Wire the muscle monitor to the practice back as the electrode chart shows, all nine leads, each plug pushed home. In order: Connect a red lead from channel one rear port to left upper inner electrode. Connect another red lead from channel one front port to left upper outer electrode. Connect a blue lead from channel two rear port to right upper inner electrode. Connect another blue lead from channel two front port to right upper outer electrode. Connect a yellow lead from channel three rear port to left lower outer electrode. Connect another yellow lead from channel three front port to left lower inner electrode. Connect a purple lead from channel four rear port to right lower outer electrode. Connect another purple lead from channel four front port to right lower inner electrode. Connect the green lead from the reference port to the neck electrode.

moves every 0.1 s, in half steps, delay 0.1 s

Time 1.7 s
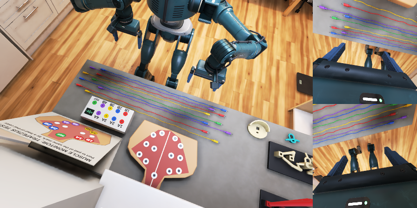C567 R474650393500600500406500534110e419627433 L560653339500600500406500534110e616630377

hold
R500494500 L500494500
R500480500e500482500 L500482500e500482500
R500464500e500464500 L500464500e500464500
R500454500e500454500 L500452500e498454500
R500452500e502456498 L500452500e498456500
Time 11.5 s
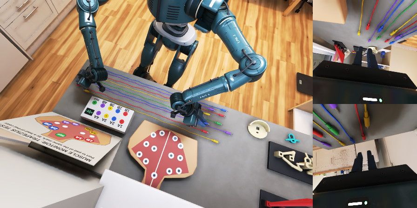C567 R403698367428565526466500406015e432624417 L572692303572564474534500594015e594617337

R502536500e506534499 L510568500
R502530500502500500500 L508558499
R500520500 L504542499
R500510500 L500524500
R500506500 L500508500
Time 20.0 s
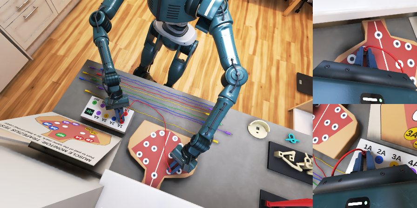C567 R466698310514575435403500478011e440643416 L527700250454576453429500570011e587635337

R500508502 L500508502
R500504502 L500502502
R500500502 L500498502
R500498502 L500496502
hold
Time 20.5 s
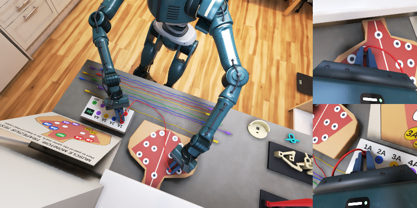C567 R466698310514576437403500478011e440642416 L527700250455577454429500570011e588634337

hold
R500498502502500500515 L500496502500500500515
R500498502502500500508 L500496502500500500508
hold
hold
R497494508 L505494505
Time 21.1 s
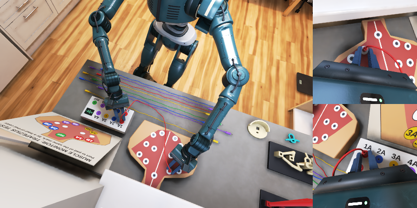C567 R466698310514577437403500478019e440642416 L527699250455577454429500570019e588634337

R491478529e462482519 L522478522e546472504
R483468548505496505500 L541466540501504494500
R477468559514492513500 L553466552505510483500
R474474562521488518500 L559474557507514475500
R472480562525484519500 L559480557507516471500
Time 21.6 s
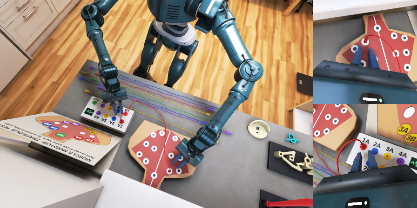C567 R462691320511581443404495474019e428635422 L536692259459581458433505574019e603625341

R473484560525484521500 L557484557508518467500
R473488558525484521500 L555486555508520467500
R473492556527484521500 L553490552508520467500
R474494554527484521500 L552492550508518467500
R474494552526484523496e494466499 L550494548508518467496e516484513
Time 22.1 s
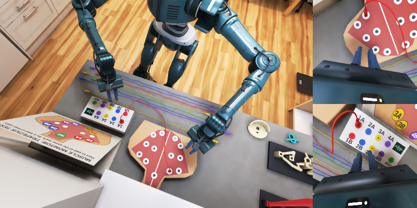C567 R454687338500594466412484456019e424627424 L553688276482593470451518585019e614620346

R475494550524484523500 L548496547508518467500
R477496549525484521500 L546496547508518467500
R475498548527486521500 L546498547508518467500
R477500547525486521500 L545500545508518467500
R478500545525484521500 L545502543508518467500
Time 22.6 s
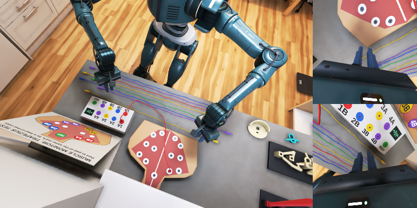C567 R448686350485598486422479441015e423620424 L564687288504597477471524593015e618618349

R476502544525484521500 L545502543508516467500
R478504545525484521500 L545502543508516467500
R478506545524484523500 L543502544508518467500
R477506547524486523500e505486493 L543504544508518467500
R477508547525486521500e505488493 L545508545508518467500
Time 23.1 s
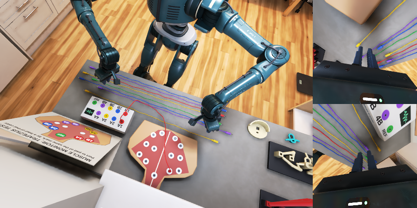C567 R442687362466594504437480425015e424617423 L576688300530593481494522597015e621618351

R476510544525484521500 L544510547508518467500
R476514544525484521500 L544512547508516469500
R477518547524486523500 L544514547506516469500
R477522549524486523500 L548518549506518467500
R477528547525486521500 L548522551508518469500
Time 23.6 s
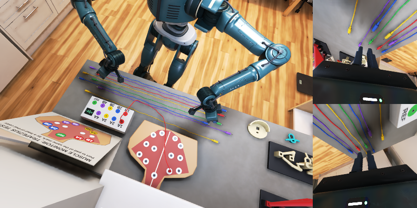C567 R435691375446582518452487413015e425618422 L589691313554581479516514598015e623619353

R480534545523486518500 L546528549507516471500
R483538540521486518500 L543534544507514473500
R486538532518488515500 L536536539506512477500
R490538521514492513500 L525538529503510482500
R494536513510494510500e519520485 L517538517503506486500
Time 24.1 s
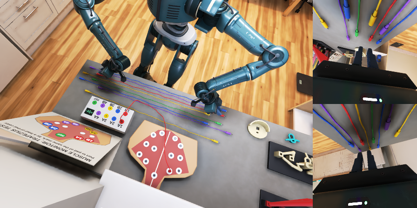C567 R430700386431568525464498407015e428624420 L600700325570567475532502595015e623622353

R497534508 L510536510e482508485
R497526504 L505530507e488504490
R500514502 L502516502e493502495
R500506500 Le498498498
hold
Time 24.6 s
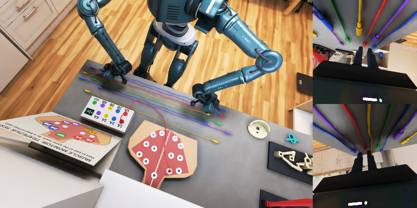C567 R429707387428564526466500406015e430627419 L602707327572564474534500594015e620624351

hold
hold
R481504503500498500500 L518506491
R464510508 L532512483500498500500
R468518508500498500500 L529518487
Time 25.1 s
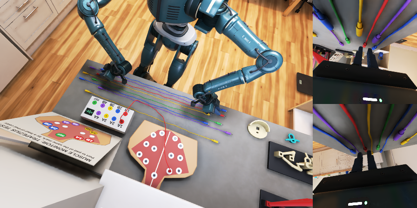C567 R425708388428564525467500406015e428627420 L606708325572564475533500594015e621624352

R480522507 L518520493
R491520502 L509520498
R498514500 L502516498
R502508498 Le498506500
L498504500
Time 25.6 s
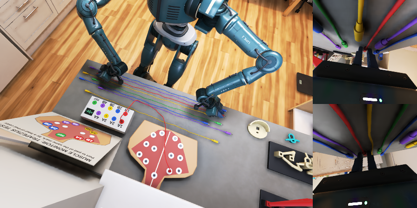C567 R423712389427564525467500406015e428629421 L608712324573564475533500594015e621625352

hold
R502506500500500498485 L498504500500500500485
hold
L498504500502500502500
hold
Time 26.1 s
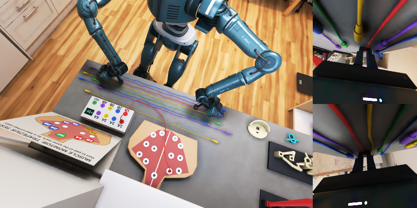C567 R423712389427564525467500406011e428629421 L608712324573564475533500595011e621625352

hold
hold
hold
R503480496497502495500 L495476493499498504500
R508454491491504492500 L488448486498496510500
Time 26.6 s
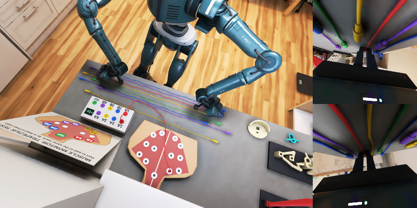C567 R423711388428565525467500406011e427628422 L608711324572565475532500595011e622624353

R511436484486510487500 L478436476497490518500
R518438477481514482500 L470440466493486525500
R524448470477516480500 L461448456493484529500
R528456467475516479500e485468514 L458458454492482531500
R529464463475514479500 L458468454492482531500
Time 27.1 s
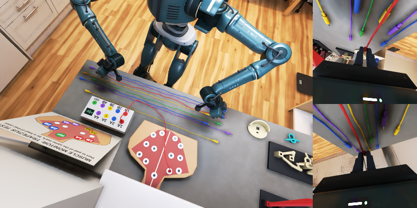C567 R429696382443580519455489412011e421618426 L599695314558579480518512598011e627620357

R530472461477514480500 L460476452492484531500
R530478461478516478500 L458482452492484533500
R530480459476516477500 L458484454492482533500
R530484461475516479500 L457486456492482531500
R530486461475516479500 L459488458492484531500
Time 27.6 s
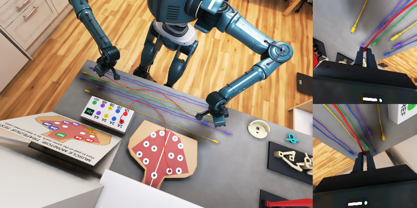C567 R436689372461592508441481422011e419617428 L589690302537591482499520598011e626619356

R530488461475516479500 L459490458492484533500
R530490461476516477500 L459492458492482533500
R530492459476514477500e495502507 L459492456492482531500
R530494459475514479500e497506504 L459494456492484531500e495498495
R530494459475516479500e497514504 L459496456492484533500e490498490
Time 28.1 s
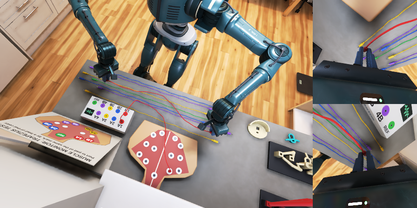C567 R445686359482598489425479438011e418618430 L576688289509597478474523594011e623619353

R530496459476516477500e497518506 L457498456492482533500e488498488
R530498457476514477500e499518504 L455498455492482531500e488500486
R533500455475514479500 L456500453492484531500e484502487
R533500455475516479500 L456502453492484531500
R533500453475516479500 L454504453492482533500
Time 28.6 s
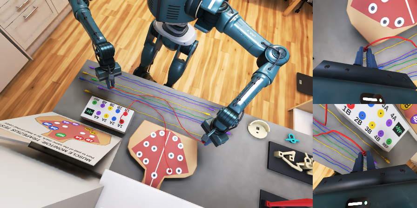C567 R453686349497595470413483453011e418624430 L565687278487595472455519587011e619619350

R533502451475516479500 L450504452492482533500
R534506449475516479500 L450504450492484531500
R536508448475514479500 L449506446492484531500
R536508448477514480500 L449508446492484531500
R532508449479514482500 L451508448493486527500
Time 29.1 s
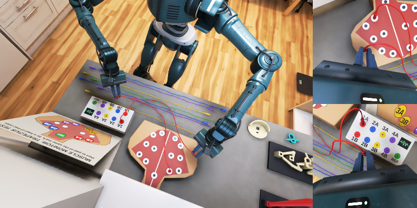C567 R462687335509586449405492469011e422632428 L552689264464585462437508577011e611623345

R529510454482510485500e519522487 L456510453494488521500
R524510460486508487500 L461512460495490515500e460516483
R519510465489506492500 L467512468496494511500e462514483
R514514470 L472512473e462512485
R511514474 L480514478500498502500
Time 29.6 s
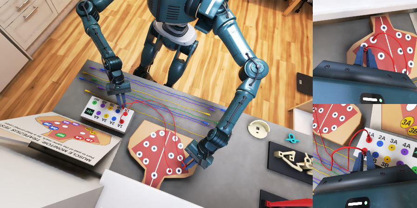C567 R469691323514577437402500478011e428638423 L540692252455577455429500571011e600627340

R507508483 L486508487
L495502495500500500500
R500500500
hold
hold
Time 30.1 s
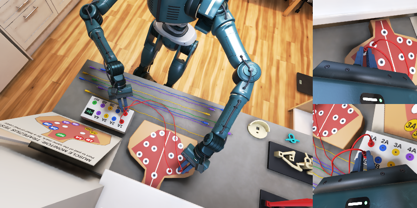C567 R470692321514577437402500478011e430638422 L539693250455577455429500571011e597629339

R500500500
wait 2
R500502500 L500504502
R500506500 L500508502
R500510500 L502512502
R500512500 L500512500
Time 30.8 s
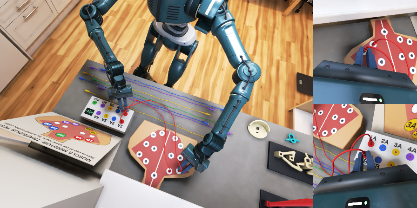C567 R470693320514577437402500478011e430639422 L539695250455577455429500571011e597629339

R500514502 L500514500
R500516500 L500514500
R500512500 L500510500
hold
hold
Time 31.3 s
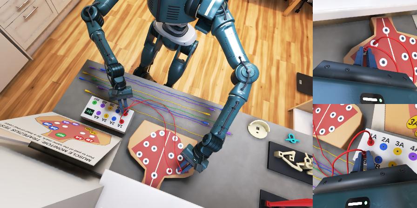C567 R470695320514576437402500478011e431641422 L539697250454576454429500570011e596631339

hold
R500512500 L502514502
R500520502 L502522502
R500524502 L500526502
R500526502 L500526502
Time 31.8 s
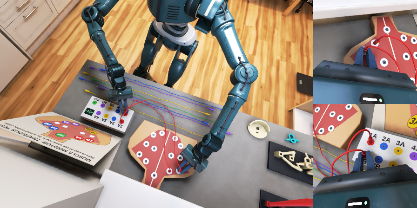C567 R470697321514576436402500478011e431642422 L539698250454576453429500570011e596632339

R500524500 L500526502
R500522502 L500520502
L500522502
L500520502
R500516502 L500514502
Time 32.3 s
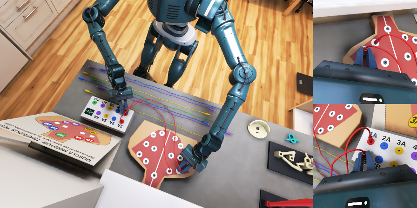C567 R470698320514575435402500478011e431642422 L539700250454575453429500570011e595633339

R500508502 L500508502
R500504502 L500502502
R500500502 L502498502
R500498502
hold
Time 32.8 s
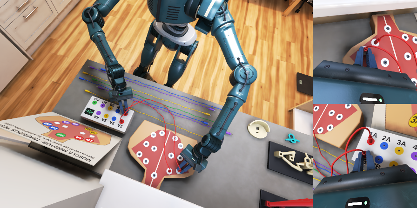C567 R470698320514576437402500478011e431642422 L539700250454576454429500571011e596632339

hold
R500498502500500500514 L502498502500500500514
R500498502500500500508 L502498502500500500508
hold
L500498500
R496492511502500500500 L507486507
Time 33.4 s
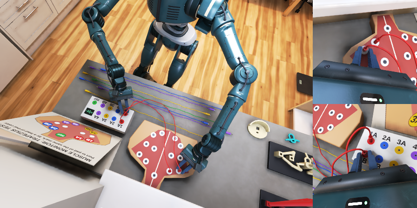C567 R470697321514576437402500478019e431642422 L539699250454576454429500570019e596632339

R490476533 L519460520
R483466550507496505500e461466525 L533438530501504492500
R477468557516490513500 L539430540505510483500
R475474558521486518500 L545432545507514475500
R472482562525484521500 L548440551508516469500
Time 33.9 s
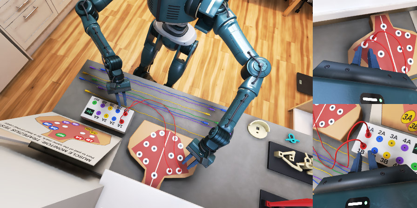C567 R466690332512582444404495473019e422633428 L546686258459581458433504574019e609622343

R473484560526484523500 L550452558508518467500
R473488556526484523500 L554466561508518467500
R474492554525484521500 L554478561508518467500
R476494553525484521500 L552486560508520467500
R475496550527484521496 L550492560508520467497
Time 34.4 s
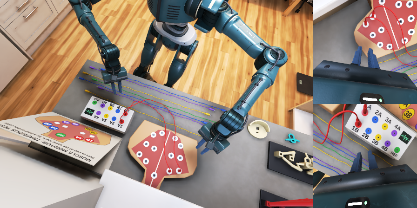C567 R459687348501594465411484457019e419625430 L560675274480593468449518584019e619617350

R475496548527484521500 L548498558508518467507
R477498547525484521500e503470492 L546502557510518465500
R478498545524486523500 L544504557510518465500
R478498545524486523500 L544508557508518467500
R478500545525484521500 L545510555508518467500
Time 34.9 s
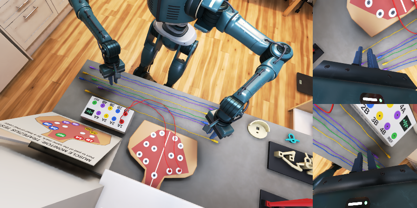C567 R451686362482598488424479439015e419618429 L574675291508597477473524593016e625617355

R478502545525484521500 L543510555508518467500
R478504545525486521500 L543512555508518467500
R480506545525486521500 L543516557508518467500
R480508545525484521500 L543518557508518467500
R478510545524484523500 L543520555508518467500
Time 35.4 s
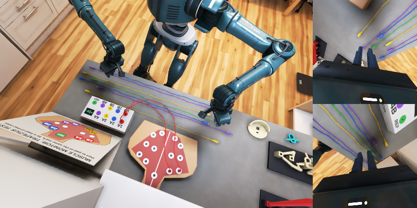C567 R446687373466594505437481425015e420615427 L585679305531593480495522597016e629618359

R476510544524486523500 L543522555508518467500
R478514545525486521500 L543526557508518467500
R478518545525484521500e510500490 L542530559508516467500
R477524547525484521500e513504486 L544536559508516467500
R480528545525486521500 L544542559508518469500
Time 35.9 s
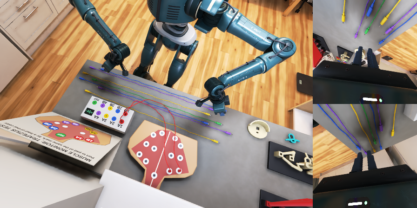C567 R440691385446582519452488413015e423615425 L597686321556581479517513598016e632619362

R480534541523486520500 L539548554507516471500
R483540536521486518500 L532552545505514472500
R487540526518490515500 L526552535504512478500
R490536519512492512500 L520550526505508485500
R496534511509494508500 L513546517504504491500e478510476
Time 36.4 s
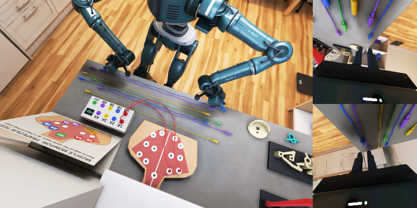C567 R435702395429566526465499406015e427622421 L606701334571565474533501594016e629622359

R497534508 L506540509e480506478
R497526504 L502528502
R500514502 L500516502
R500504500
hold
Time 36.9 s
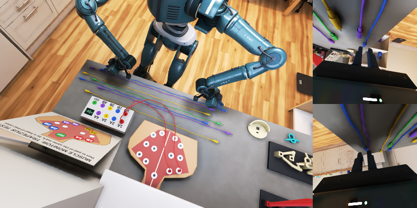C567 R434707396428564526466500406015e428626420 L607707335572564474534500594016e625624355

hold
R481504505 L516506491
R464510510500498500500 L531512485
R470514509 L528516489
R482516507 L518516493
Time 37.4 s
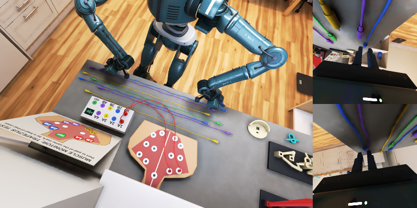C567 R430709398428564526466500406015e425626423 L611709333572564474534500594016e627623357

R495512507 L509512496
R502506511 L502506500
R504508509 L500508502
R501514504 L500512500
Re507502493 L500510500
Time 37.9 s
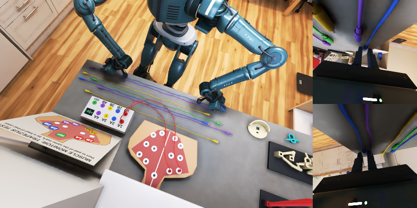C567 R429712400428564526467500406015e425628423 L613712333572564474534500594016e626624356

R500504500
hold
R500504500500500500485 L500504500500500500484
hold
hold
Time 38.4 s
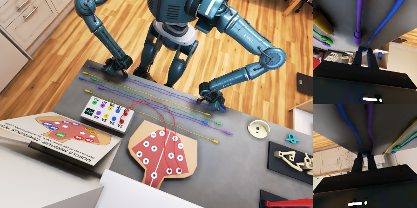C567 R429712400427564526466500406012e426628423 L613712333573563474534500594012e626624356

hold
hold
hold
R499478494497502495500 L495474495499498504500
R502454488493504493500 L488442490499498506500
R506438481488508490500 L475422483498494512500
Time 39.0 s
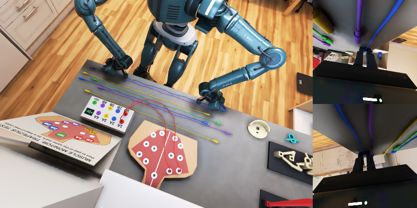C567 R429707399430567525465499406011e424624424 L612706332571565475533501594011e629622359

R509438471482512485500 L460418476496488520500
R511446461479514482500 L443424465496486524500
R514456456477514480500 L434434459493484527500
R515464452477514480500 L429446456493484529500
R515472450477516480500 L427454454493484529500
